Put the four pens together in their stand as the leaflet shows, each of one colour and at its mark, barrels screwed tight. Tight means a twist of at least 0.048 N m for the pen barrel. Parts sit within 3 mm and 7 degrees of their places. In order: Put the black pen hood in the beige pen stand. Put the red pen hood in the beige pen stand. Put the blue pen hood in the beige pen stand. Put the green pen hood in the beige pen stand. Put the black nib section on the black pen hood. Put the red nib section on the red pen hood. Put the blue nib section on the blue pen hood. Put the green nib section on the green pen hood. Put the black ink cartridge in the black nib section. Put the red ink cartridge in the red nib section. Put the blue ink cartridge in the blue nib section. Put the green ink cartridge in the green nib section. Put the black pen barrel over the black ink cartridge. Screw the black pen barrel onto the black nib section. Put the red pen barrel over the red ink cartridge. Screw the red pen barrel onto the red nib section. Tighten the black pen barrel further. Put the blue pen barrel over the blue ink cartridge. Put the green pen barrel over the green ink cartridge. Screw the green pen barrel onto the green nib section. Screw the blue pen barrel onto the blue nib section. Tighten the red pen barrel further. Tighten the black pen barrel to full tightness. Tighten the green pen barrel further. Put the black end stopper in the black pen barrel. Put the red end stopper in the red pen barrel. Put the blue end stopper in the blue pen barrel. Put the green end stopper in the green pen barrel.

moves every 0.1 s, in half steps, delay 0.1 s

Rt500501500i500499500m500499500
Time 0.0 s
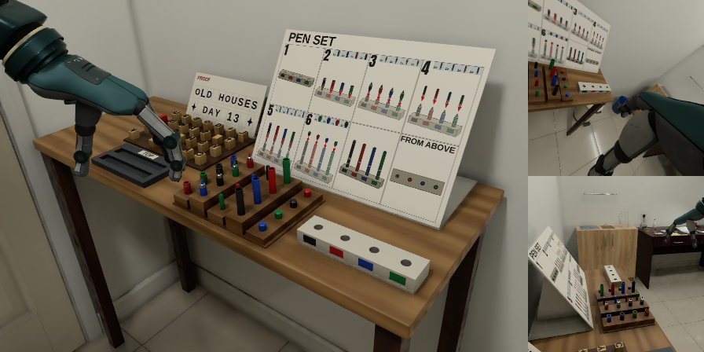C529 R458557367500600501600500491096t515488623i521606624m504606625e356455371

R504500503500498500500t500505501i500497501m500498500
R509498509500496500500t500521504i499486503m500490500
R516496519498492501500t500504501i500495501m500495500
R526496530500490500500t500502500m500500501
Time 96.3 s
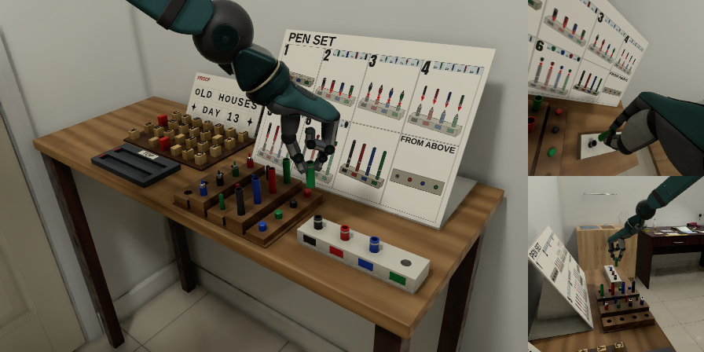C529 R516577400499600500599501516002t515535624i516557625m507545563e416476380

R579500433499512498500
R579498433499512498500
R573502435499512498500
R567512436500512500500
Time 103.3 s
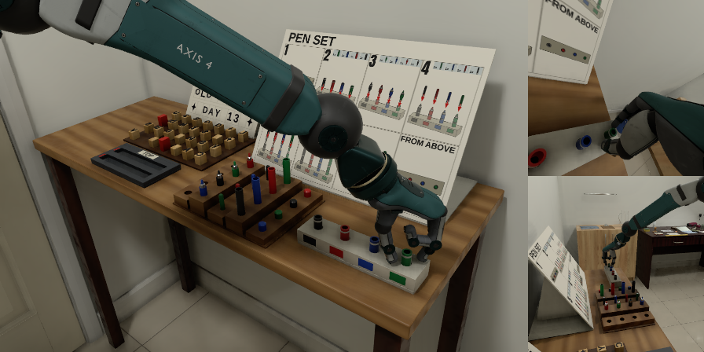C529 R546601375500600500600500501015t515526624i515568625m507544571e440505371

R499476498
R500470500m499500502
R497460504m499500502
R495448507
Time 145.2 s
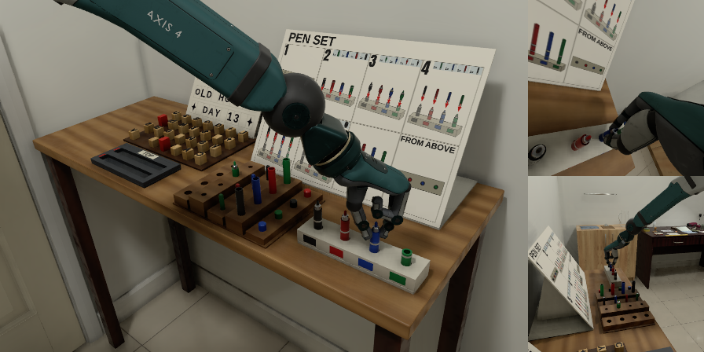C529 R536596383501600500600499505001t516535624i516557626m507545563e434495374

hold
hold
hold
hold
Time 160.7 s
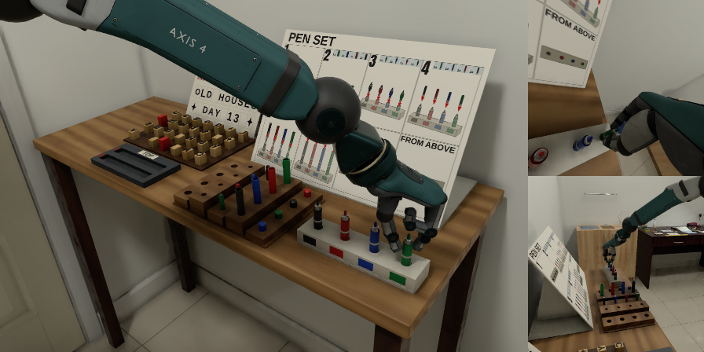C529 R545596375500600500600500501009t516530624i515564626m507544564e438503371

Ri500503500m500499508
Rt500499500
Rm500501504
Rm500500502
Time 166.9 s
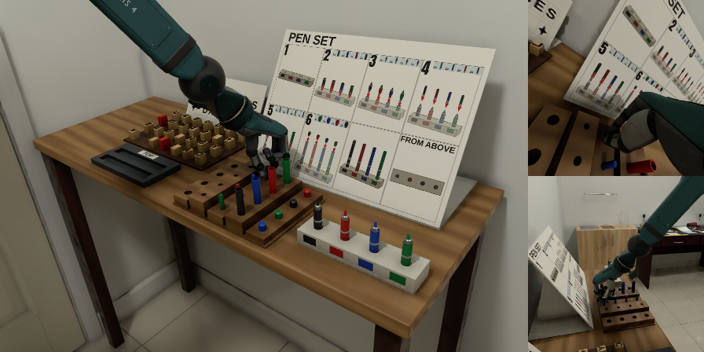C529 R497601444500600500589500545000t515535625i516555626m507543574e419484400

Rt501511496i502489495m500500497
Rt501512496m500500497
Rm500500497
Rm500500497
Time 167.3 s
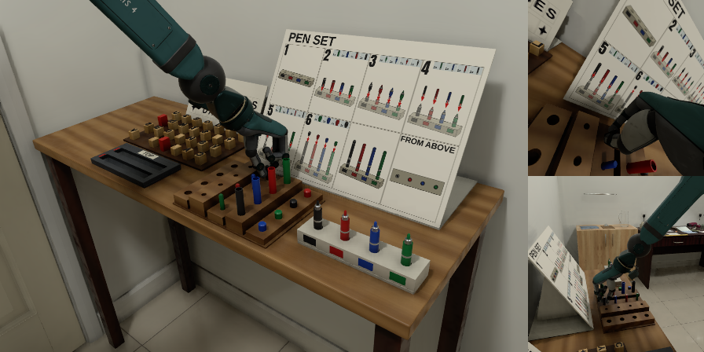C529 R497602444500600500589500545000t515536624i516554625m507543571e419484400

Rm500500497
Rm500500497
R500496500
R500488500m500500497
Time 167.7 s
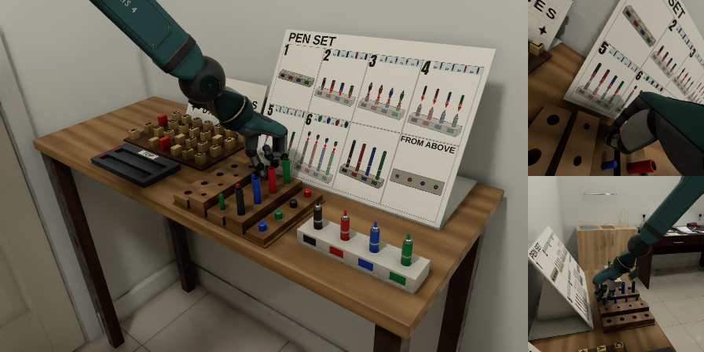C529 R497602444500600500589500545000t515536624i516554625m507544567e419484400

R500480500
R500476500m500500497
R499470498
R499464498
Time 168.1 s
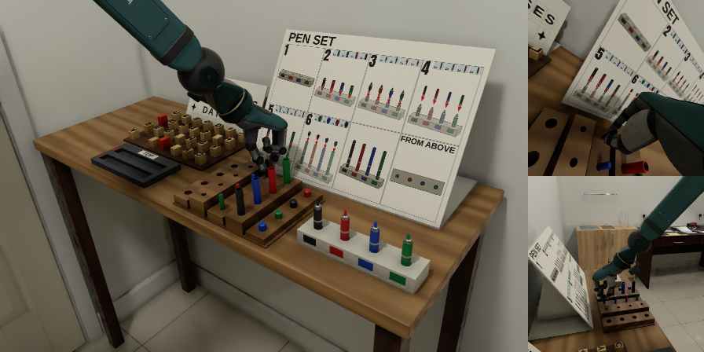C529 R497597444500600500589500545000t515536624i516554625m507544564e418483399

R500454496m500501499
R502444495
R506436484500504500500
R513432472500506500500
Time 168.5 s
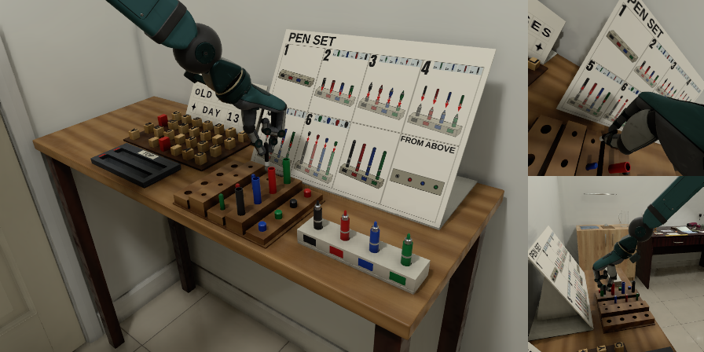C529 R497587443500600500589500545000t515536624i516554625m507545563e414478397

R521442452500510500500
R531464431500514500500
R538484417501518502500
R540494409499518503500
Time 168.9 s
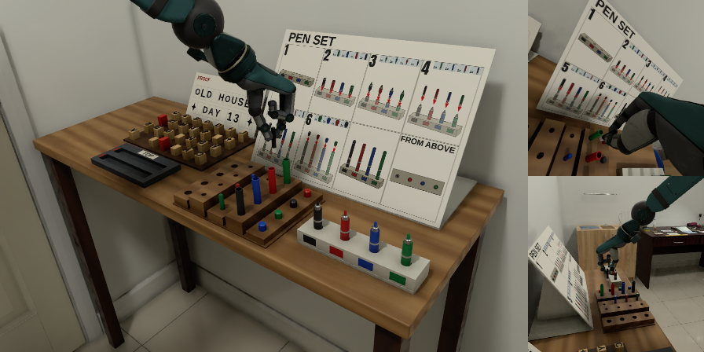C529 R502577432500600500593500537000t515536624i516554625m507545563e410473391

R539498407498518501500
R542500408499518498500
R538502415499516498500
R535502421500514500500
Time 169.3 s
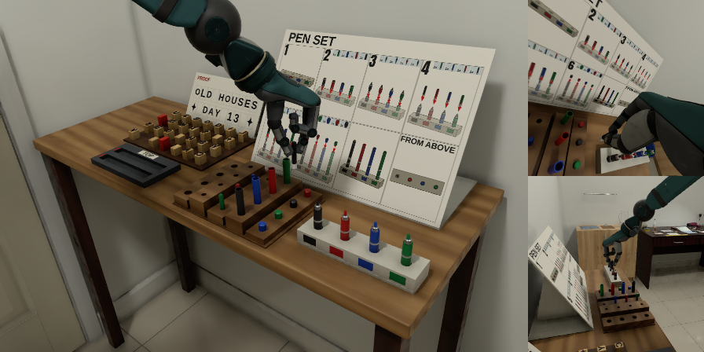C529 R510577414500600500597500525000t515536624i516554625m507545563e413474385

R529502432500512500500
R524506444500510500500
R517512458500508500500
R511516477
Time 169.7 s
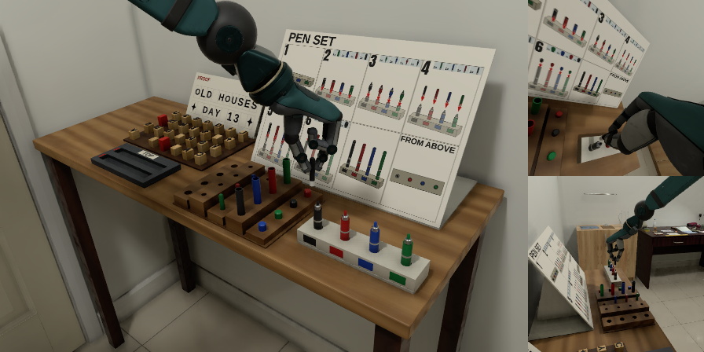C529 R516578401499600500599500516000t515536624i516554625m507545563e417476380

R505518488
R501516497
hold
R500502500t503511497
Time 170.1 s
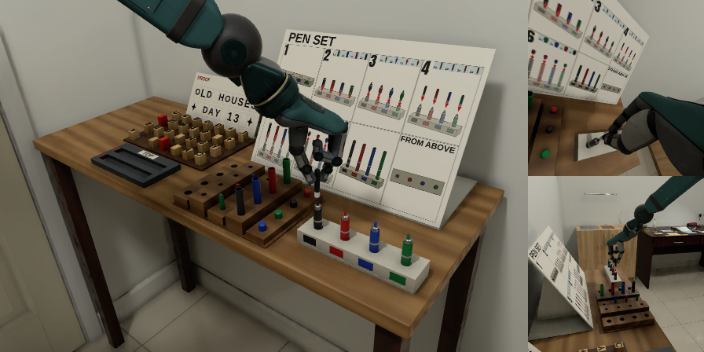C529 R517581399500600500599500516000t515536624i516554625m507545563e418477380

hold
hold
hold
hold
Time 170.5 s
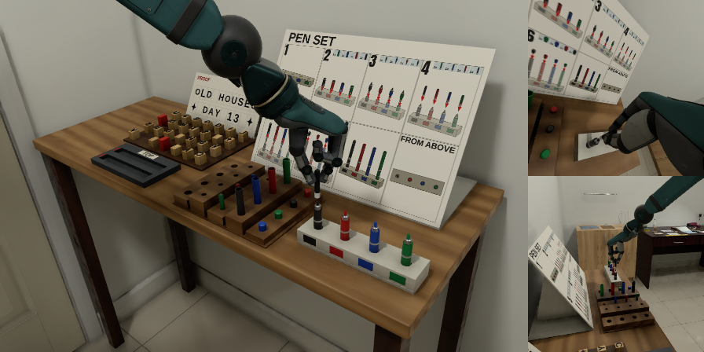C529 R517581399500600500599500516000t516536624i516554625m507545563e418477380

hold
R500502500
R499504498
R499506498
Rt501511496
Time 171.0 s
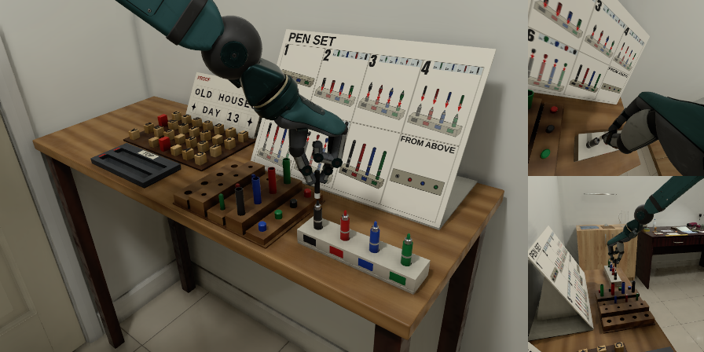C529 R517582399500600500599500516000t516536624i516554625m507545563e418477380

R500504500
R500504500
R500506500
R500506500
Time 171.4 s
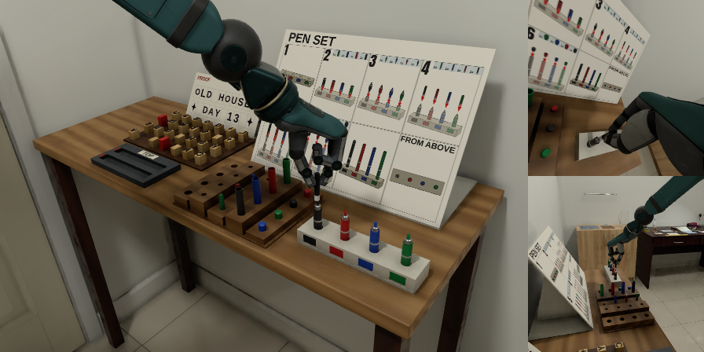C529 R517583399500600500599500516000t516536624i516554625m507545563e419478380

R500506500
R500506500
R499506498
R499506498500500500500
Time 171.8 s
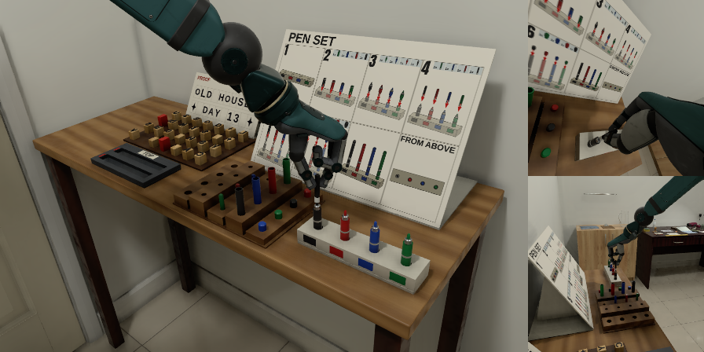C529 R517584399500600500599500516000t516537624i516554625m507545563e419478380

R500506500t500510497
R500508500
R500500500
hold
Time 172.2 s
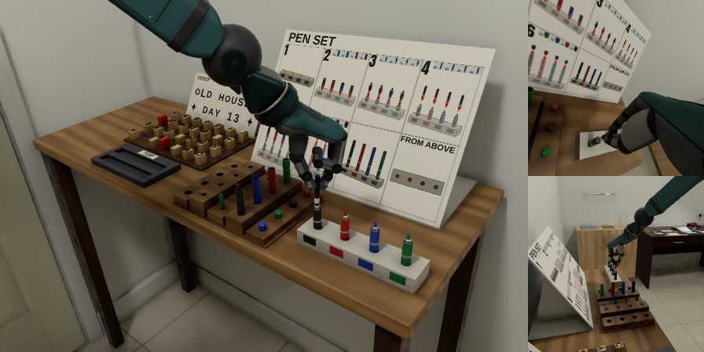C529 R517584399500600500599500516000t516537624i516554625m507545563e419478380

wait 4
Rt501515495i502486494
R500502500i503485494
R500504500
R500506500
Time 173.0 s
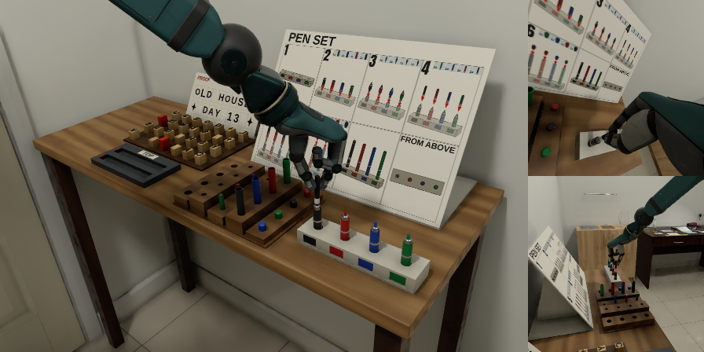C529 R517584399500600500599500516000t515537624i517554625m507545563e419478380

hold
R500506500
hold
R500508500t502515495
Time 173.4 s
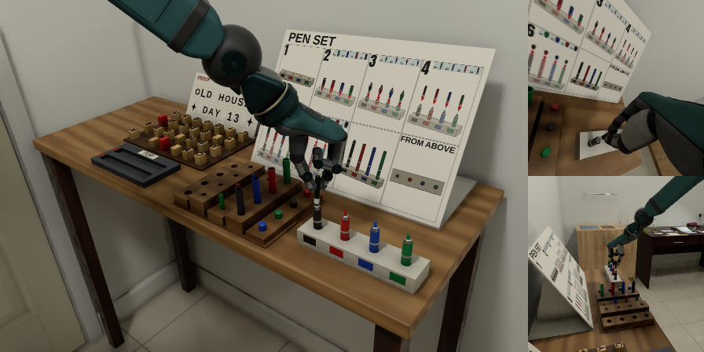C529 R517584399500600500599500516000t515537624i518554625m507545563e420478380

R500510500
hold
R500510500
R500512500t504515495
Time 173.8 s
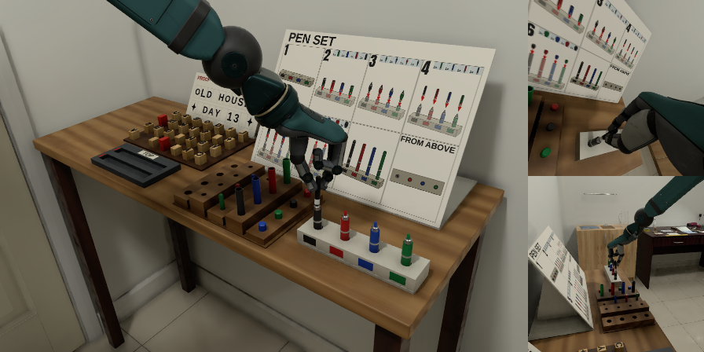C529 R517585399500600500599500516000t514537624i518554625m507545563e420479380

hold
hold
hold
hold
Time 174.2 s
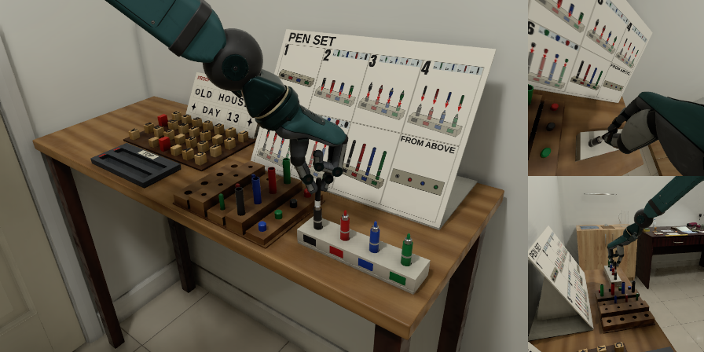C529 R517585399500600500599500516000t515537624i518554625m507545563e420479380

R498502501
R497500499t503511496i501488495
Rt501504499i500496499
R500500500t500499500i500501500
Rt500497500i500503500
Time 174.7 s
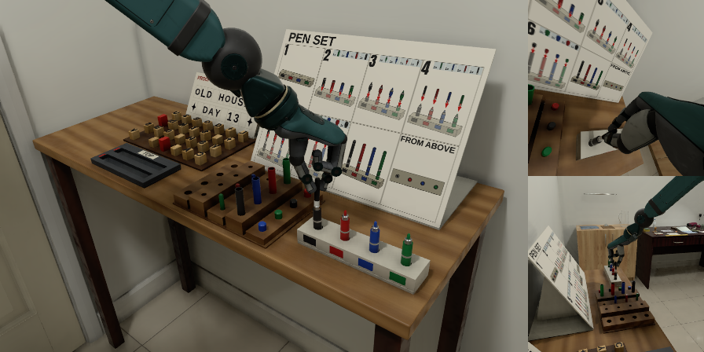C529 R517585399500600500599500516000t515537624i518555626m507545563e420479380

Rt500495500i500505500
Rt500491500i499510500m500499505
Rt500494500i498508500m500498507
Rt500497500m500498507
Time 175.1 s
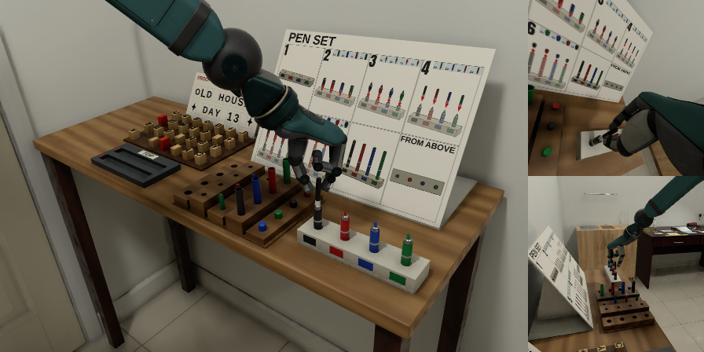C529 R517585399500600500599500516006t515531624i518561626m507544564e420479380

Ri498501500m499500506
Rm500500502
Rm500500502
Rm500501502
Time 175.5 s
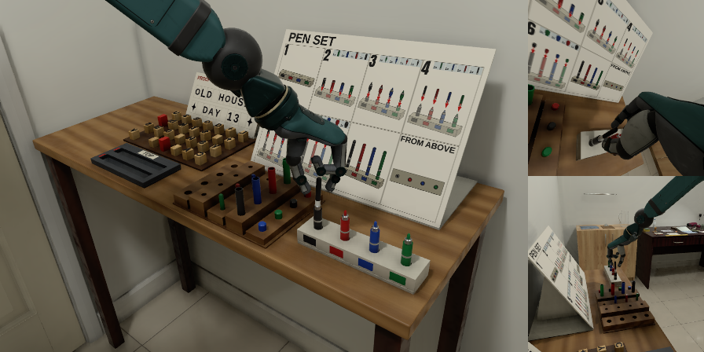C529 R517585399500600500599500516011t515528624i515566626m507543573e420479380

Rm500501502
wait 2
R500492500
R500484500
R500480500
R498480501
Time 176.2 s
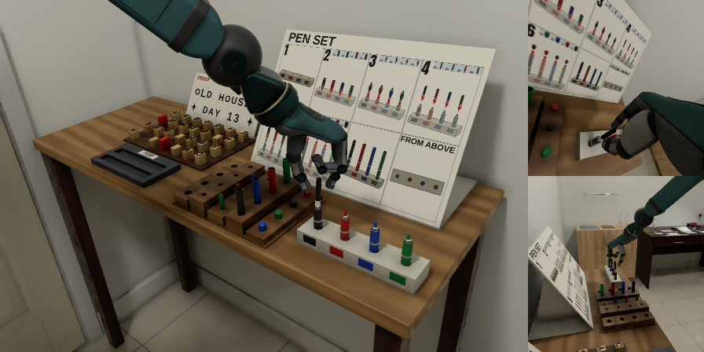C529 R517584399500600500599500516011t515528624i515566626m507543574e419478380

R500474500
R496466502
R482470513500496500500
R463482529500492500500
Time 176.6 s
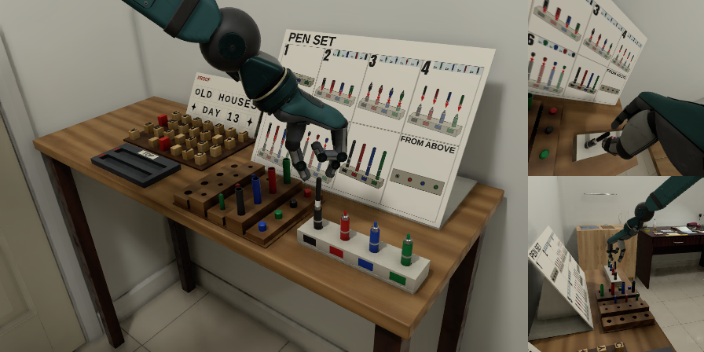C529 R517578399500600500599500516011t515528624i515566626m507543574e417476380

R446494544500490500500
R433500555500488500500
R424500564500486500500
R418500569500484500500
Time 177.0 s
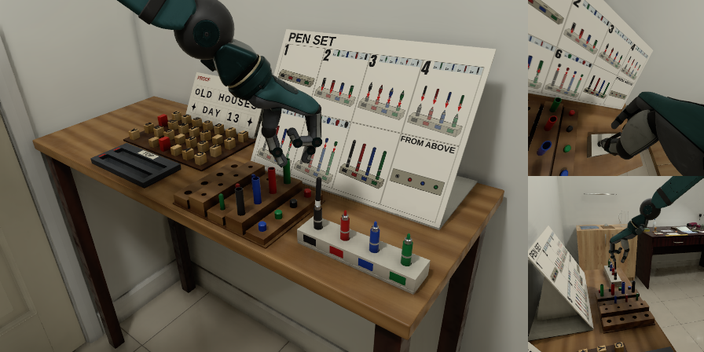C529 R504576409500600500597500524011t515528624i515566626m507543574e407469382

R417502572501482502500
R422510569499482503500
R437534557501484502500
R453556545501488502500
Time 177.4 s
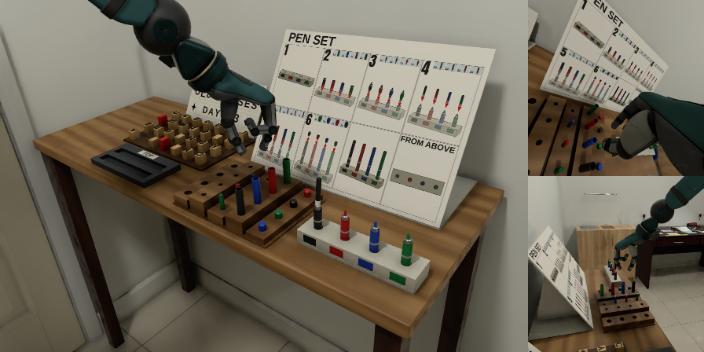C529 R490577420500600500594500534011t515528624i515566626m507543574e401466385

R472564529
R486560518
R494550510500498500500
R497540504
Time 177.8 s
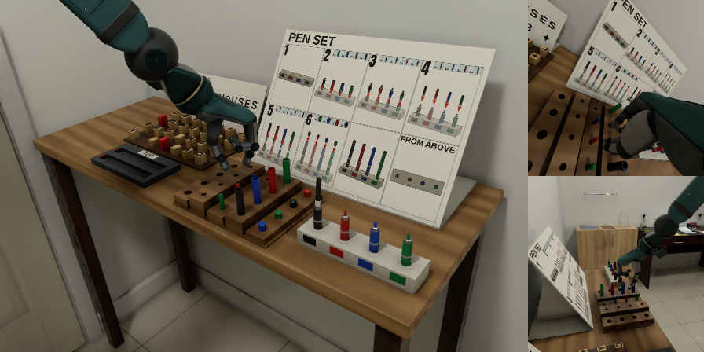C529 R483588427500600500592500539011t515528624i515566626m507543574e405469389

R498526501
R500516500
R500510500
R500508500
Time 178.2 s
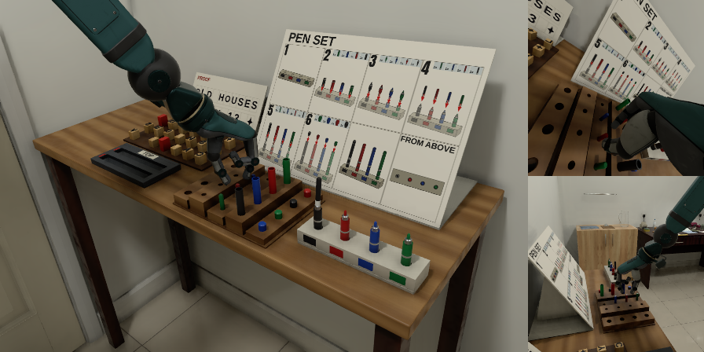C529 R483595427500600500592500540011t515528624i515566626m507543574e409472391

hold
hold
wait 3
R500504500t500501500i500497499
R501510502t500505499i501493498m500500499
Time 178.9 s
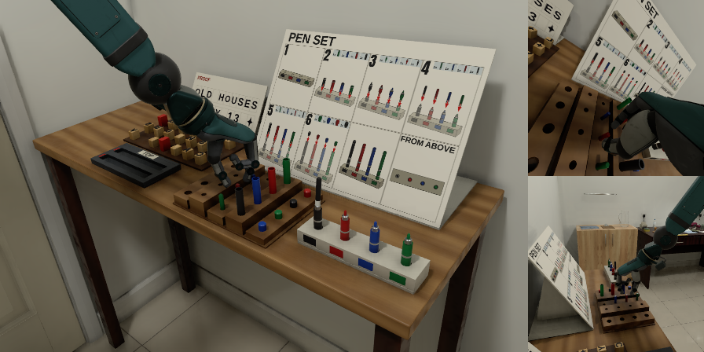C529 R483596427500600500592500540011t515528624i515566626m507543574e409473391

R500514500t500501500i500498500m499500500
R500516500t500504499i500496499m500500499
R499516498t501508498i501493498m500500497
R500514500t500500501i500500501m500500501
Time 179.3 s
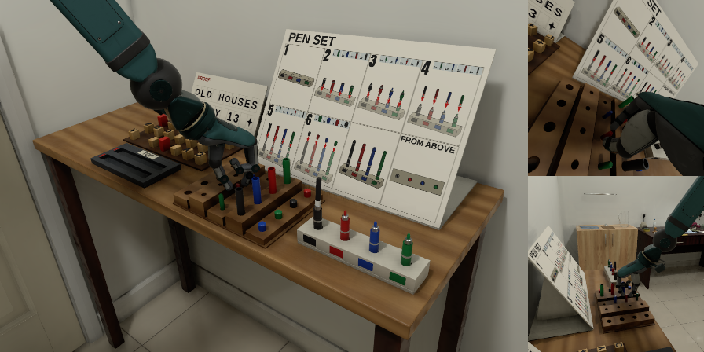C529 R483598427500600500592500540007t515531624i515561625m506543573e411474392

R500512500t500502500i500498500m499500500
R500510500t499495502i499506502m500500502
R500506500
Rt500497501
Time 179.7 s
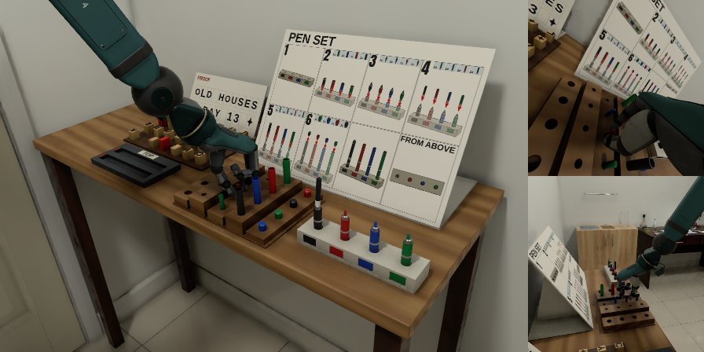C529 R483601427500600500592500540003t515533624i516559625m506543573e412475393

R500500500t500499500i500501500m500500501
Rt500507500i501494500
hold
Ri501494500
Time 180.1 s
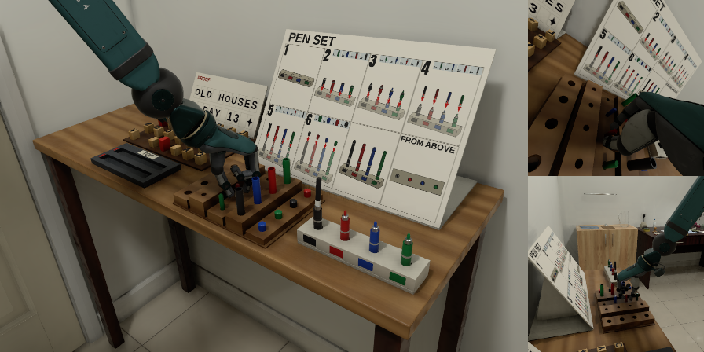C529 R483601427500600500592500540003t515534625i516560626m506543574e413476393

Rt500506500i500493500
Rt500502499i500497499
Rt501507498i501493497m500500499
Rt501511496i502489495m500500497
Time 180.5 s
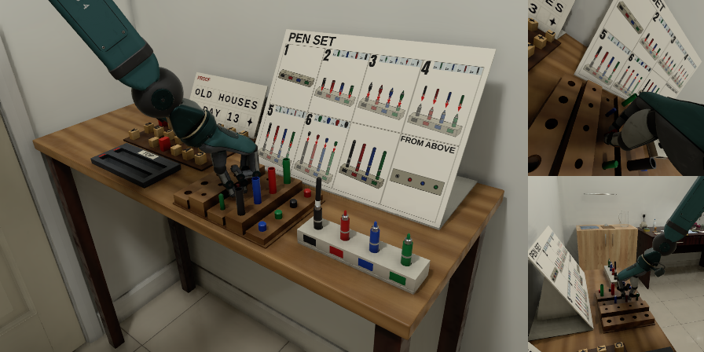C529 R483601427500600500592500540000t515536625i516556627m506543574e413476393

Rt501513495i502488494
R500500500t501514495i502487495m500500497
Rm500500497
Rm500500497
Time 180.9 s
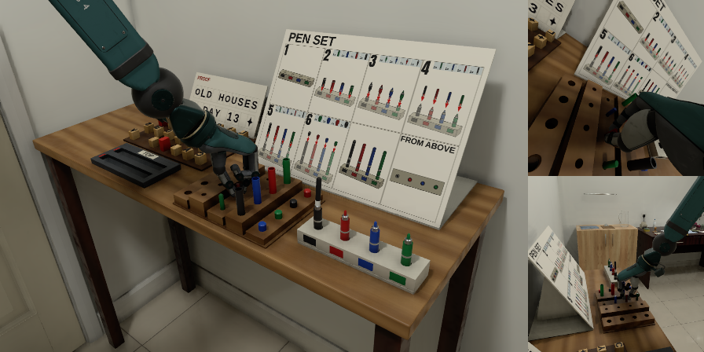C529 R483601427500600500592500540000t515538624i516556626m506544571e413476393

Rm500500497
hold
R500496500m500500497
R502490499
R502484499t502513496m500500497
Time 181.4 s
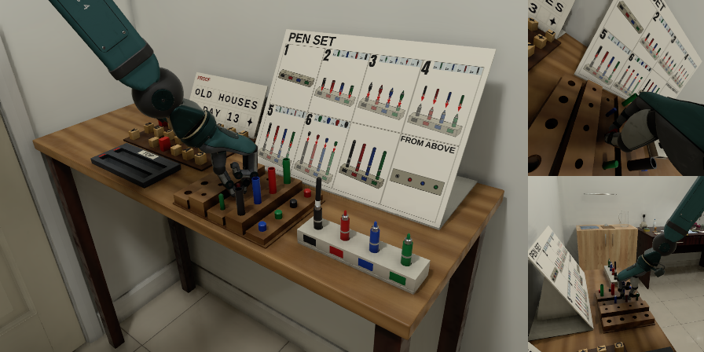C529 R483601427500600500592500540000t515538624i516556626m506544567e412476393

R501482502
R500478500
R500470500m500501498
R502458499
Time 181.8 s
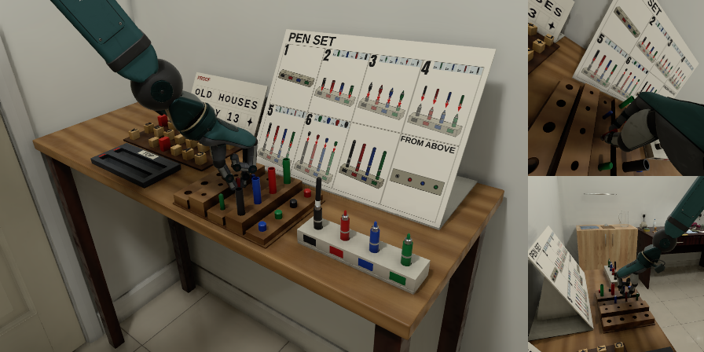C529 R483598427500600500592500540000t515538624i516556626m507544564e410474392

R500446500
R504434498500502500500
R507422492
R522418481500506500500
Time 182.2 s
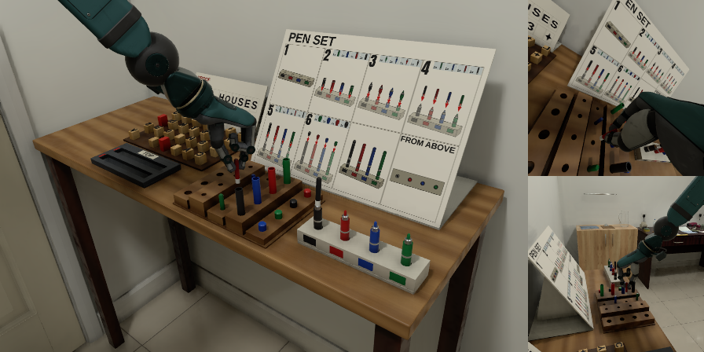C529 R483587427500600500592500540000t515538624i516556626m507545563e404469389

R540424467500510500500
R559444451500514500500
R572472438500516500500
R579494428500518500500
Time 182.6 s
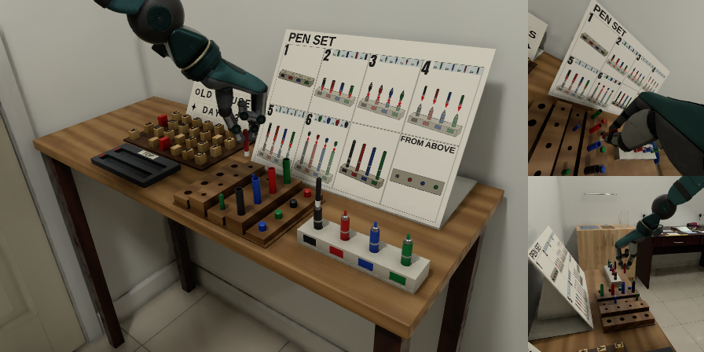C529 R491572421500600500594500534000t515538624i516556626m507545563e399465384

R583500424500518500500
R585500423500516500500
R584500426499516498500
R578502431499514498500
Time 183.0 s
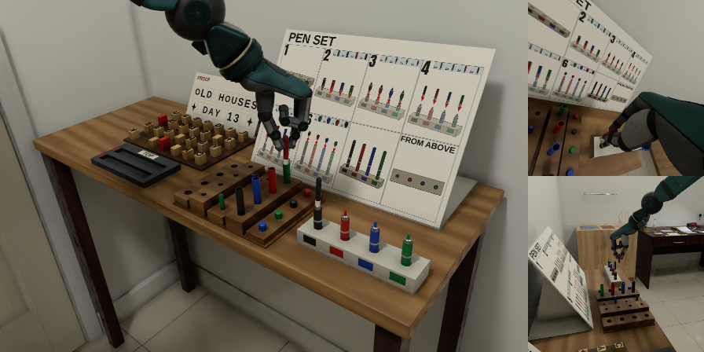C529 R510571405499600500598501520000t515538624i516556626m507545563e411471380

R570502435499512498500
R560510444499510498500
R544524458500508500500
R530534474500506500500
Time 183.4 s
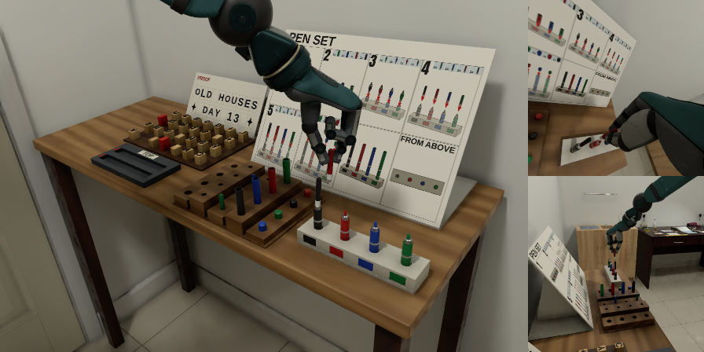C529 R522572394500600500599500513000t515538624i516556626m507545563e418476378

R515536486
R505530493
R500522496
R500514500
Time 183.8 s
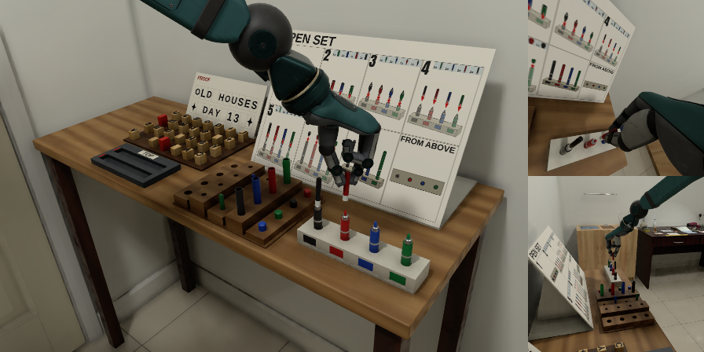C529 R526579391499600500600501510000t515538624i516556626m507545563e423481377

R500510500
R500508500
R500504500
hold
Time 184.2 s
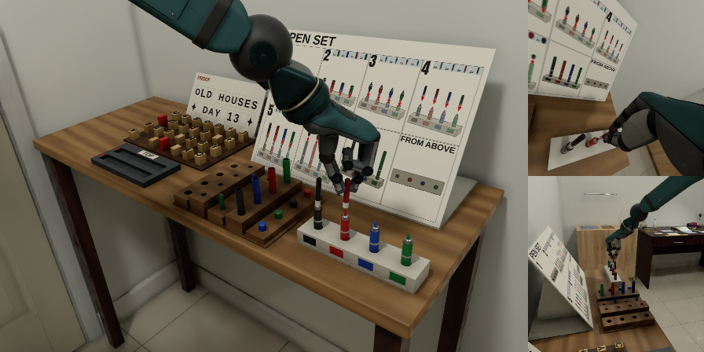C529 R526581391500600500600500510000t515538624i516556626m507545563e424482377

hold
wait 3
R501502502
R501506502
R500506500
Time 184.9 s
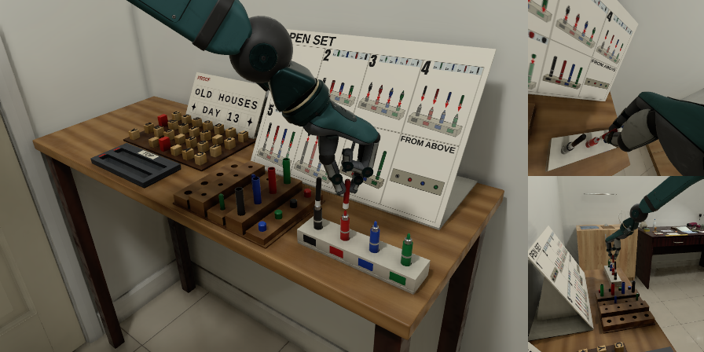C529 R526581391500600500599500510000t515538624i516556626m507545563e424482377

R500506500
R500504500
R500504500
R500504500
